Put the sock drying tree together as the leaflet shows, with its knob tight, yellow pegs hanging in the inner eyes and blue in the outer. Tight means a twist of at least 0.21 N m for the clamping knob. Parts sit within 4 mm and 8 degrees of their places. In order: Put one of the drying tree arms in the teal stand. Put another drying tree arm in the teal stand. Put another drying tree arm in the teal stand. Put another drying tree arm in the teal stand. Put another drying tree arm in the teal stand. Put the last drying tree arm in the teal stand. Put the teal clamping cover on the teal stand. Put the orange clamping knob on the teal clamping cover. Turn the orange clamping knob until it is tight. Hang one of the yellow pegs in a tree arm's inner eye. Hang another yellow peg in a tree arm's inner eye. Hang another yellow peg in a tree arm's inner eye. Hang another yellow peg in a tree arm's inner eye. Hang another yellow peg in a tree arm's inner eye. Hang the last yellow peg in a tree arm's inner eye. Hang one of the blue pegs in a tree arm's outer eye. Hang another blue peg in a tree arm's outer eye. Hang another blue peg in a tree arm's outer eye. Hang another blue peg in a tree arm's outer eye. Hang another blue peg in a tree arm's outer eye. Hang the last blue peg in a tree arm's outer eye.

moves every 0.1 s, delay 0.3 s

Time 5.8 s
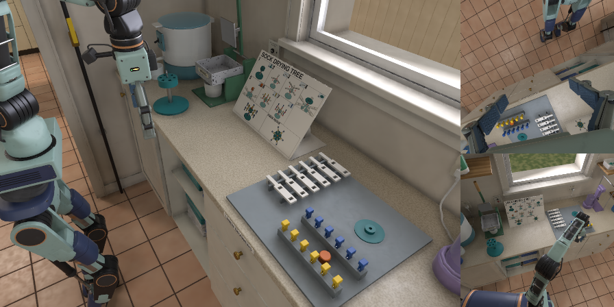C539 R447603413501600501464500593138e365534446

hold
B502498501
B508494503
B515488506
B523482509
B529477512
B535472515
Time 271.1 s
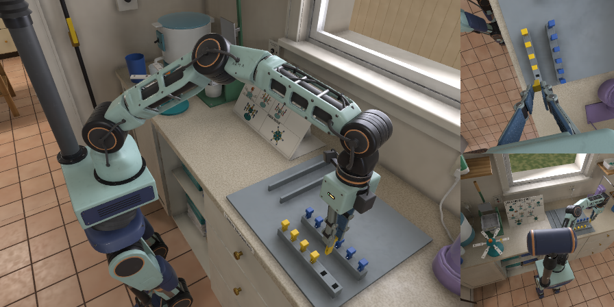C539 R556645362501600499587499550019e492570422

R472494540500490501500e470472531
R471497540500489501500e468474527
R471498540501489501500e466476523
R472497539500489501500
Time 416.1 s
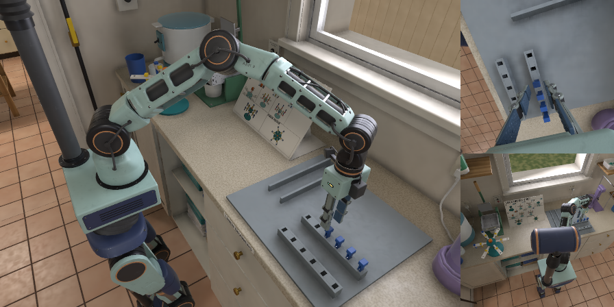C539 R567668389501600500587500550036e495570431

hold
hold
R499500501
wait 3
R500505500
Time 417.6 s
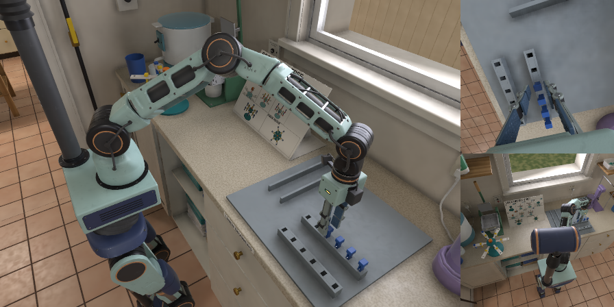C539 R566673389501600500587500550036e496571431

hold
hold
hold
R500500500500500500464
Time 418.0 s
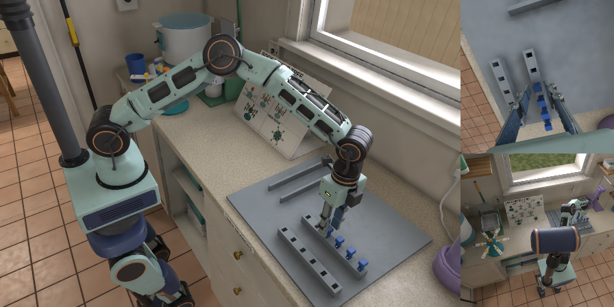C539 R567675389501600500587500550036e496572431

hold
hold
hold
hold
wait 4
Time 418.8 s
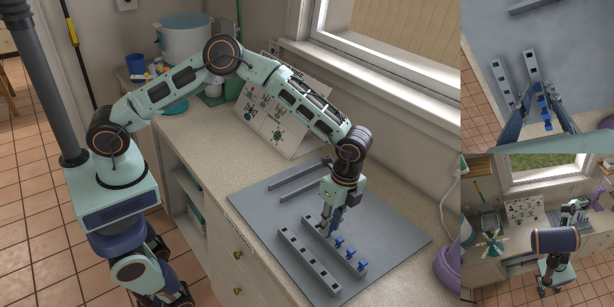C539 R566675389501600500587500550022e496572431

hold
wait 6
R500495500
R500490499
R500484499
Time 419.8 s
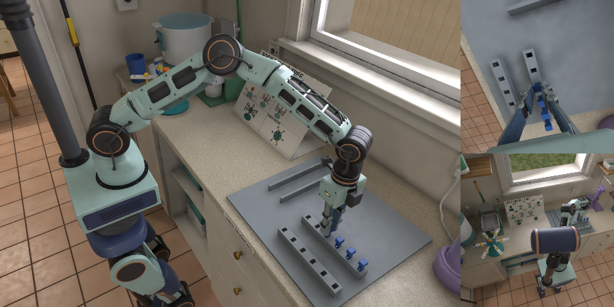C539 R566675389501600500587500550019e496572431

R500481500
R501477500
R501473500
R500468500
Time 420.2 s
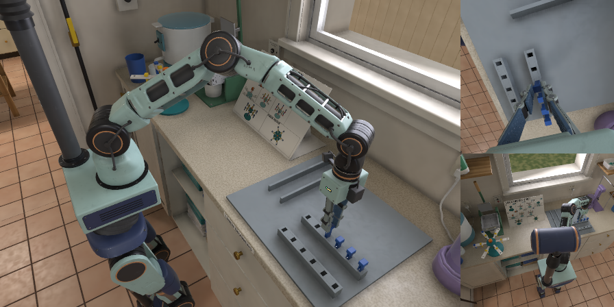C539 R566670389501600500587499550019e495570431

R498465501
R497460506
R493460513
R488467524500499501500
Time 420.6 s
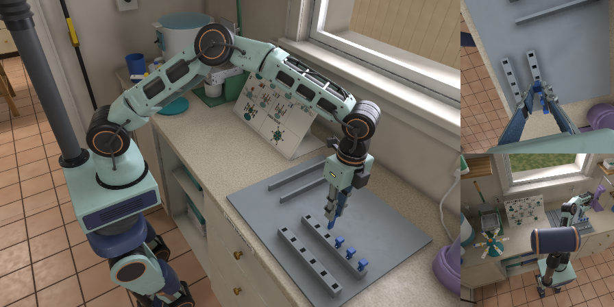C539 R567657389501600499587499550019e492566431

R482477533500497501500e478480521
R479486539500496500500
R477493543500495500500
R477497542500494501500
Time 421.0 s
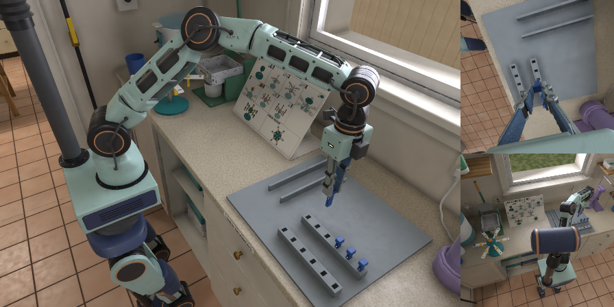C539 R563641397501600500586499551019e485558434

R478498543500493501500
R477497543500493501500
R477497543500493501500
R477498543501493501500
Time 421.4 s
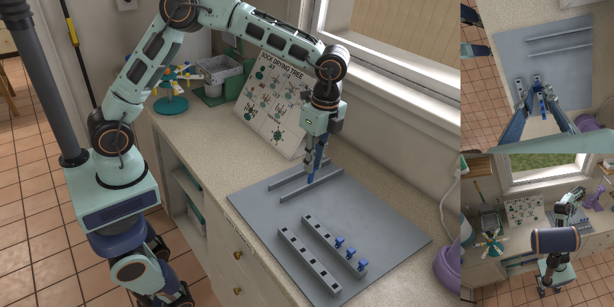C539 R553638415502600499581499558019e473549443

R477498543501492501500
R477497543500491501500
R477497543500492500500
R477498542500492500500e479493506
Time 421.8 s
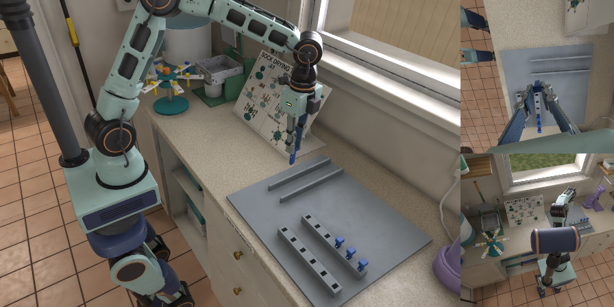C539 R543637435501600500574499567019e461542448

R477498542500491501500
R478498543501491501500
R478498543501491501500
R477497544500491500500
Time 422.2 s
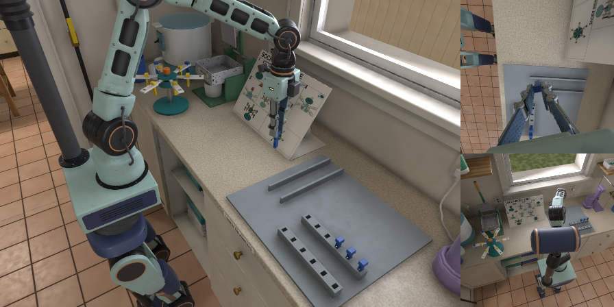C539 R533636454502600499565500576019e450538450

R477497544500491500500
R476497544501491501500
R476498544501491501500
R477498544500490500500
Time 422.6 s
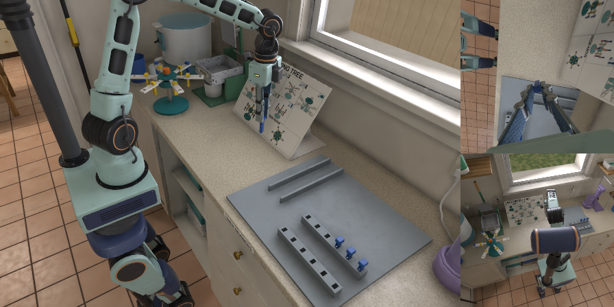C539 R524635473502600499554500584019e444536452

R477498543500490500500
R477498543501491500500
R477498543501492501500
R478497543500492501500
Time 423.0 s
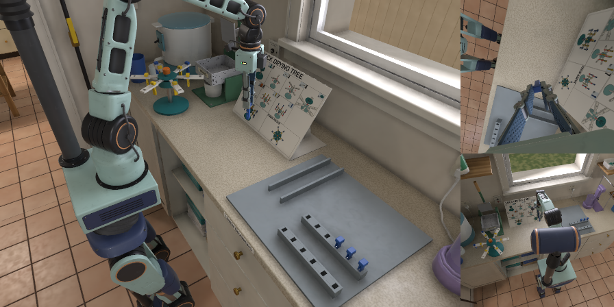C539 R514634492501600499541500591019e439536455

R478497543500491500500e494507518
R478498543501491500500
R478498541501492500500
R478498542501493500500
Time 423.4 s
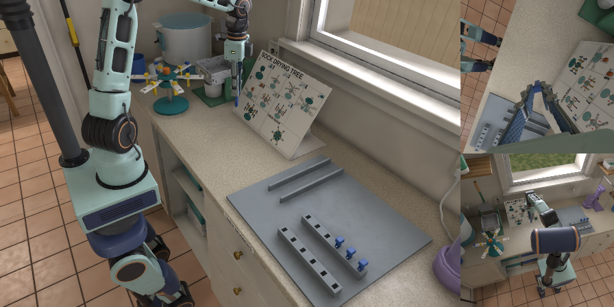C539 R504633512501600500529500596019e437538460

R477499543500493500500
R476499544500493500500
R477498544501493500500
R477498543501494500500
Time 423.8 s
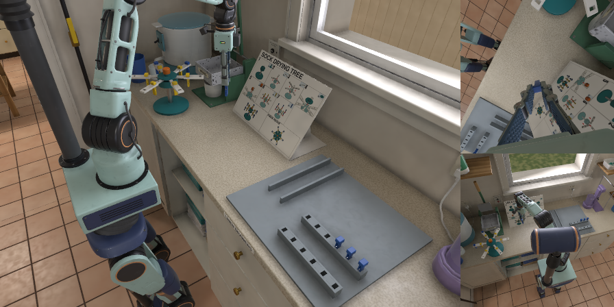C539 R494632530501600500517500598019e435541468

R476498543501494501500
R477498543501496500500
R478498543500497500500
R478498541
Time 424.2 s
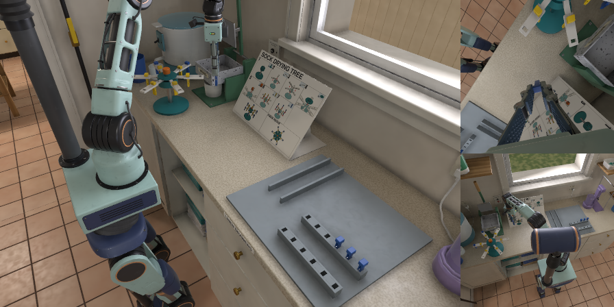C539 R484631550501600500507500600019e434547478

R480499538
R482499533
R484500529
R487503525
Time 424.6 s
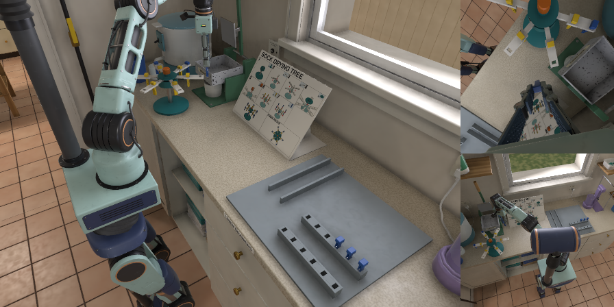C539 R475630568501600499503501600019e434557489

R491507519
R495509512
R498509506
R499507502501500500500
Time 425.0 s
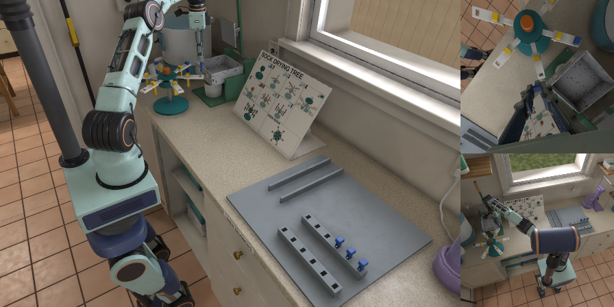C539 R468631580501600500503500600019e436569499

R500504501
R500501501
R500501500
hold
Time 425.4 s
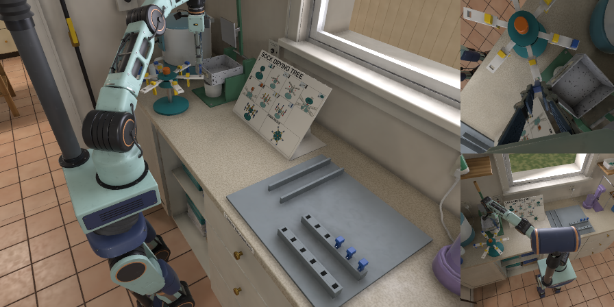C539 R467634583501600500504500600019e436573501

hold
R500500500
hold
hold
R499503500
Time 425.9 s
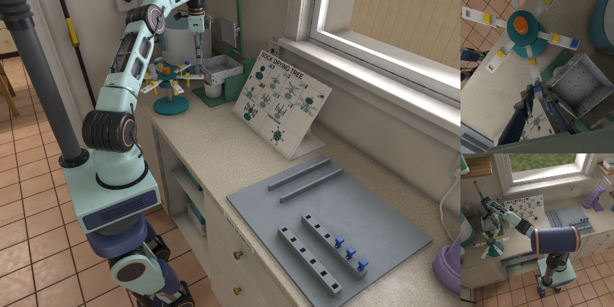C539 R467635583501600500503500600019e436573501

R498506500
R499507500
R500505500
R500503500
hold
R499501500
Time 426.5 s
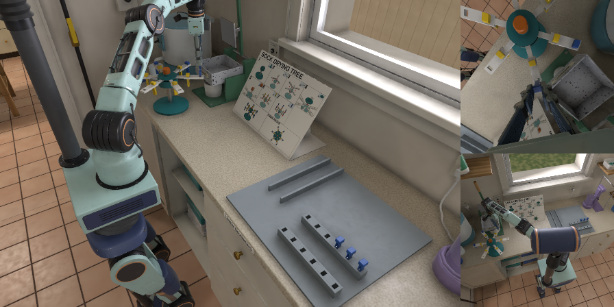C539 R467637583501600500503500600019e435573501

hold
hold
hold
hold
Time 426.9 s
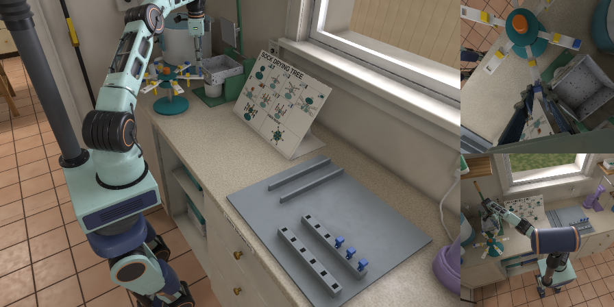C539 R467638583501600500503500600019e435572501

R500501500
R499503500
R499503500
R500503500
R500503500
hold
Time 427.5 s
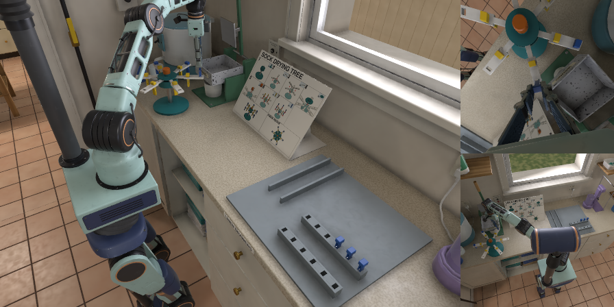C539 R466638583501600500503500600019e435572501

R500501500
hold
hold
R500501500
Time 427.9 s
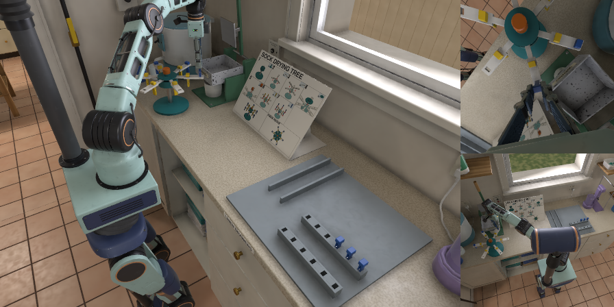C539 R466639583501600500503500600019e435572501

R500502500
R500503500
R500503500
R500502500
R500501500
hold
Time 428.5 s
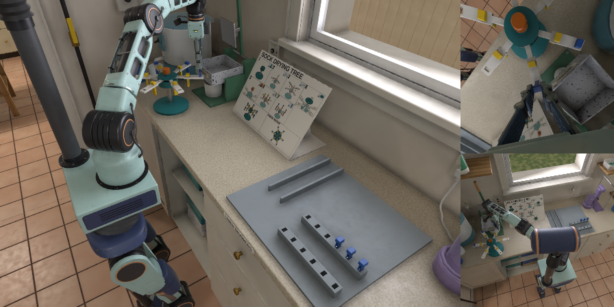C539 R466640583501600500504500600019e435572501

hold
R500503500
R500507500
R500510500
R500510500
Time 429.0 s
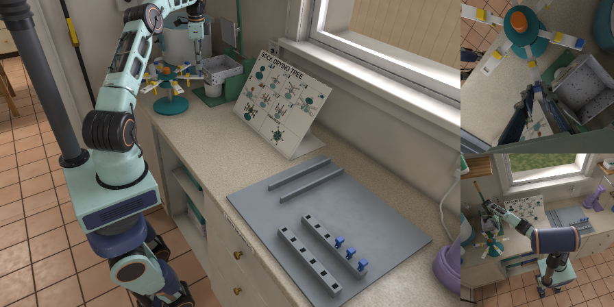C539 R466641583501600500503500600019e434572501

R500510500
R500511500
R500510500
R500507500
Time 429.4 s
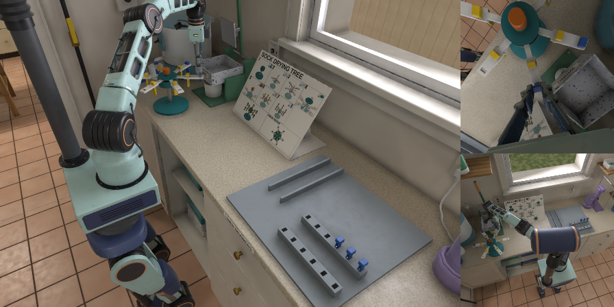C539 R466645583501600500503500600019e434573501

R500505500
R500504500
hold
R500501500
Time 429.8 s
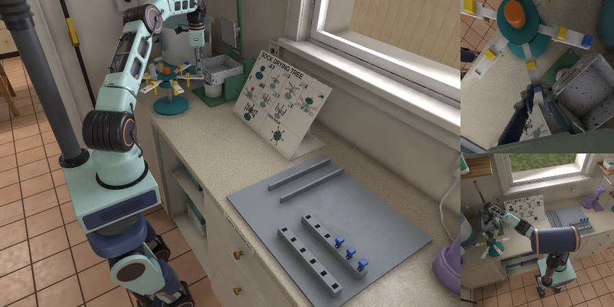C539 R466649583501600500503500600019e434573502

hold
hold
R500500500500500500517
hold
hold
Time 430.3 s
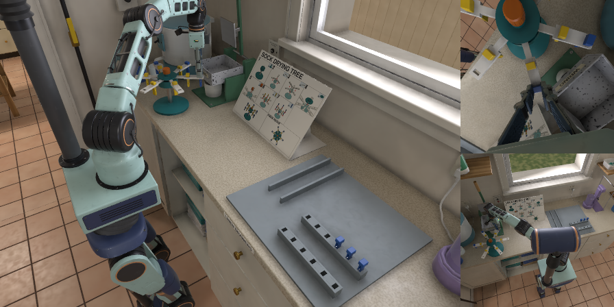C539 R466650583501600500503500600019e434573502

hold
hold
hold
hold
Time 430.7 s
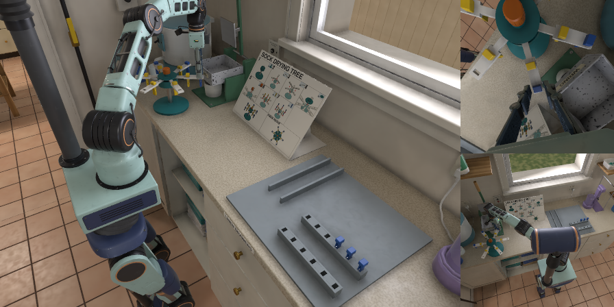C539 R466650583501600500503500600036e434573502

hold
R500492500
R500484500
R501476499
R503473495
R509475483e497482489
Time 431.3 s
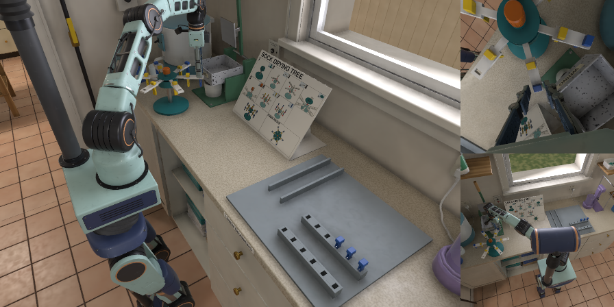C539 R466648583501600501503499600036e434573501

R514481471500501500500
R519490462500503500500
R523499458500505500500
R523504457499506500500
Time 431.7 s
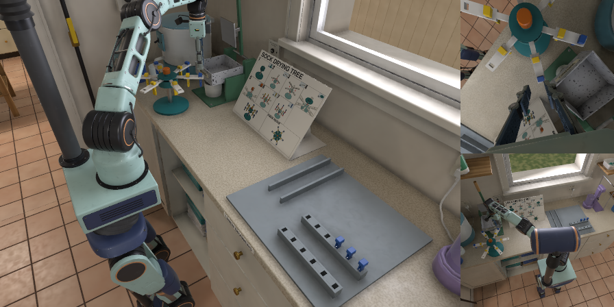C539 R469637578501600501504499600036e434568499

R524505456499506500500
R524504456499507500500
R524504457499507500500
R524505457499507500500
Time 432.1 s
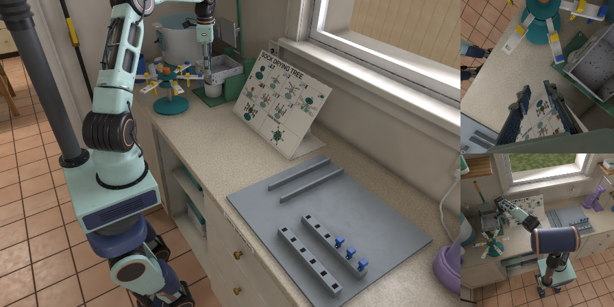C539 R478637559501600501511499599036e433554487

R525504456500508500500
R524503457500509500500
R524503457499509500500
R524504456499509500500
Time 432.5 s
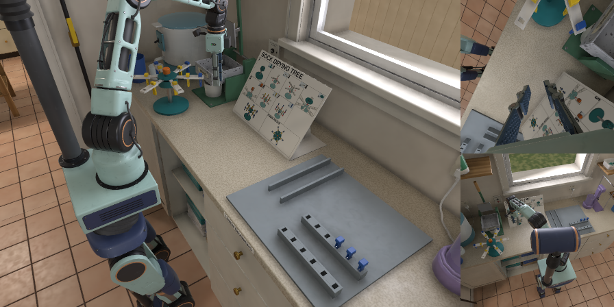C539 R489639540501600501522499598036e434546476

R524504456499509500500
R524504456499509500500
R523504457499509500500
R523504457500509500500e503496490
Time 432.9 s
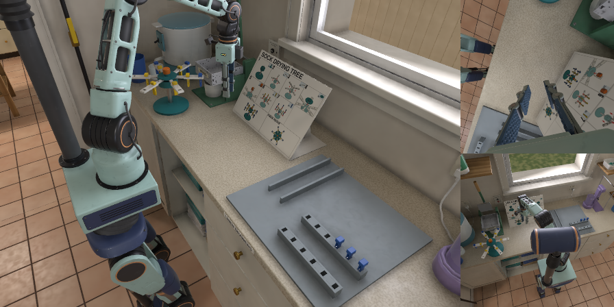C539 R499641521501600501535499594036e436541467

R523503457500510500500e504497491
R522503458499510499500
R524504456499510499500
R523503456499509500500
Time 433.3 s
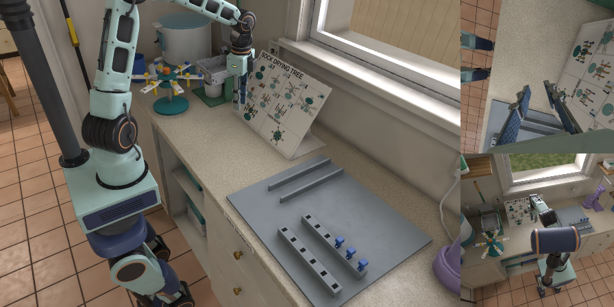C539 R508642503500600501546499589036e438539461

R524504456499509500500
R524504457500509500500
R523505458500509500500
R524505457500510500500
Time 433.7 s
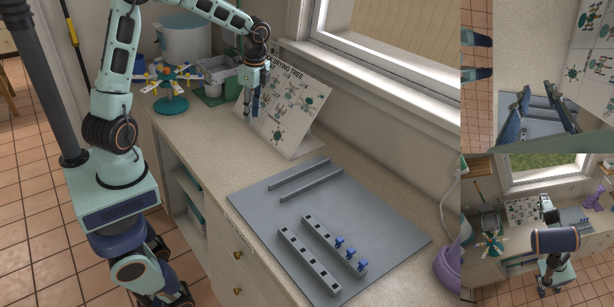C539 R519644481501600500560500580036e442538457

R524505457499509499500
R524504456499509499500
R523503457500508500500
R524503457500508500500
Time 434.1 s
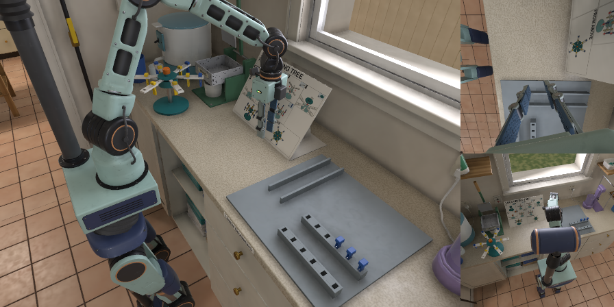C539 R529646462500600500571500570036e449539455

R524504456499508500500
R524504456499507499500
R524504457500506499500e524512494
R524503456500506499500
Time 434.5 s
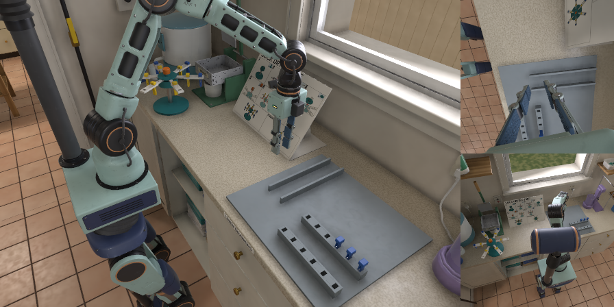C539 R539647443500600500580500561036e458542453

R524504456500506500500
R523504457500504500500
R523504456499502499500
R523505457
